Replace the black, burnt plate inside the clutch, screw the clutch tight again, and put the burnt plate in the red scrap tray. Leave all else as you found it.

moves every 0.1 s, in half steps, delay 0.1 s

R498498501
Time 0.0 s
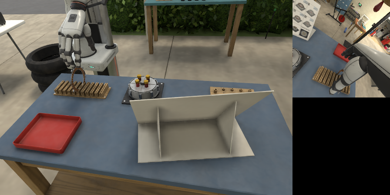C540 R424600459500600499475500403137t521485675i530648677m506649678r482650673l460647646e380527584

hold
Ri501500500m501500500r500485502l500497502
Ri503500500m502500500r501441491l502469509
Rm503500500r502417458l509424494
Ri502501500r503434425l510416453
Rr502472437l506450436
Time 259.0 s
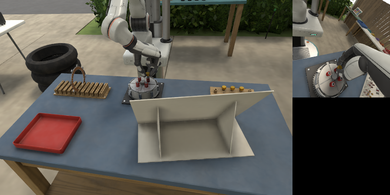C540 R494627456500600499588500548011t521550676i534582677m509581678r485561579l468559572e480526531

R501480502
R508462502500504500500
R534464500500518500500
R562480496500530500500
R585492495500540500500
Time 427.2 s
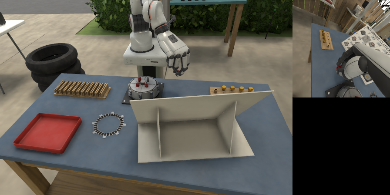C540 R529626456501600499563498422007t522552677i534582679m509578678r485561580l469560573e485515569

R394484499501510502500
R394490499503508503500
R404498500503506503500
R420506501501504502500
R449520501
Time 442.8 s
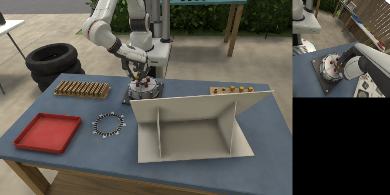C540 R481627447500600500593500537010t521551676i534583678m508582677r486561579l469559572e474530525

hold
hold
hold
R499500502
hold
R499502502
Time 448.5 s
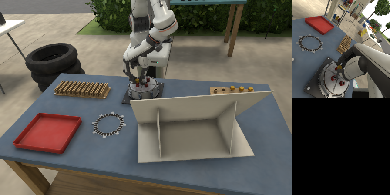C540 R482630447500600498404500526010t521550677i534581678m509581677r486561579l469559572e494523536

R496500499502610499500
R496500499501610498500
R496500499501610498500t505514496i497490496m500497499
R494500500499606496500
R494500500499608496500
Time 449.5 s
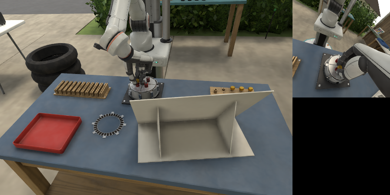C540 R481630447498600502560500580010t521550677i534582678m508581677r486561579l469559572e478537514

hold
hold
hold
R497498503500500500500t502507498i499495498m500498499
Rt499500500i500499500m500499500
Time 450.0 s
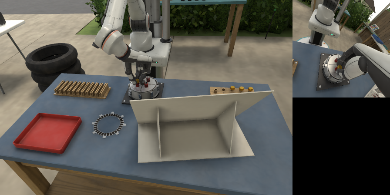C540 R481630447500600500564500577011t521550677i534582678m508581677r486561579l469559572e477536516

Rt500499500i500501500m500501500
Rt500499500i500502500m500502500
Rt501498500i500502500m500503500
Rt501497500i500503500m500503500
Rt501497500i500503500m500504500
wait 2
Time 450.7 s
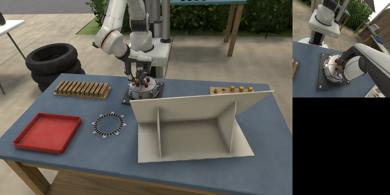C540 R481630447500600500564500577019t521546677i534587678m508586677r486561579l469559572e477536516

R499498502500492500500m500499500r500497504l501498505
R499490502500458500500r500496506l500498504
R500482500500422500500m501500501r500497509l501497508
R502482501500400500500t500501500r500499507
R504488501500392500500r500500506l501499506
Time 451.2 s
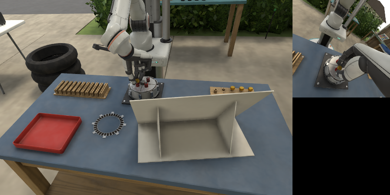C540 R481628447500600499538500593021t521545677i534587678m509587678r486557586l469557578e481537514

R504494501501392502500l501500502
R501498502503392503500r500500503l501500502
R501498502501390502500
R501496502501390502500l500500502
R501496504499390502500l500500501
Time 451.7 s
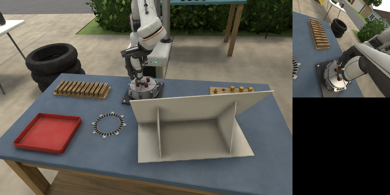C540 R482627447501600500441501581020t521546677i534587678m509587678r486557593l470555584e492532521

R501498504499392502500
R501496504499392502500
R501496504498390499500
R500496506498392499500
R500496506498398499500
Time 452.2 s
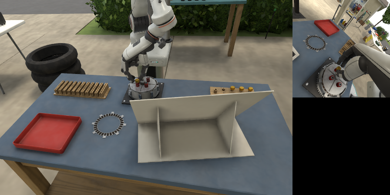C540 R482627447501600501400501490020t521546677i534587678m509587678r486557594l470555585e492520546

R500496506498406499500
R498496506496418499500
R499498504497424497500
R499498504499436498500
R498496501497456497500
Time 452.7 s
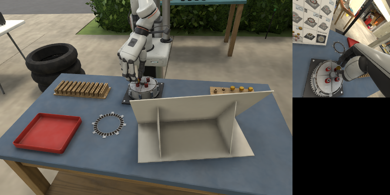C540 R482627448500600501442501419020t521546677i534587678m509587678r486557594l470555585e485515568

R499496502497466497500
R499498504499468498500
R498498501499470498500
R498498501499470498500
R498498501499468498500
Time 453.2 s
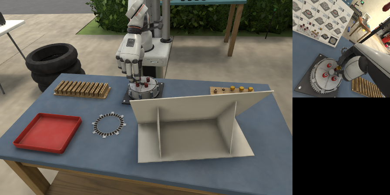C540 R482626448500600501474501404020t521546677i534587678m509587678r486557594l470555585e485515573

R498498501499468498500
R498498501499470498500
R498500501499470498500
R498500501501470498500
R498498499501470498500
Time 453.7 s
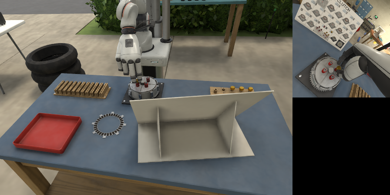C540 R482626448500600500503500400020t521546677i534587678m509587678r486557594l470555585e485515572

R498498499499472498500
R498498501499470498500
R498498501501464498500
R498498499501454498500
R498500499499448498500
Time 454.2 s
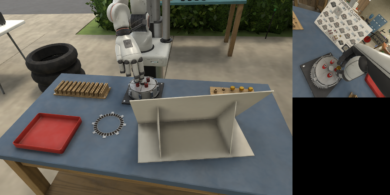C540 R481626448499600500533501406020t521546677i534587678m509587678r486557594l470555585e484515568

R498500501499448498500
R498500501501436498500
R498500501502422499500
R496502499503410497500
R496504499503400497500
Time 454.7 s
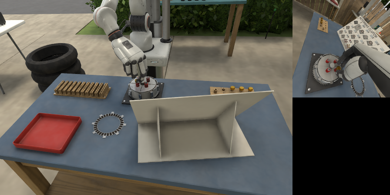C540 R481626448499600499579500439020t521546677i534587678m509587678r486557594l470555585e479517553

R496510499504392499500
R498516499504390499500
R500518500504406499500
R500512500506446500500
R499504502
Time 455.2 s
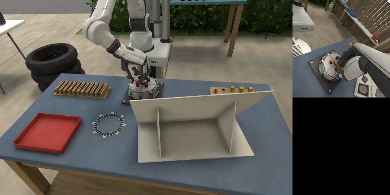C540 R481629447501600497595500530020t521546677i534588678m509587678r486557594l470555585e474528527

hold
hold
hold
hold
R499500504
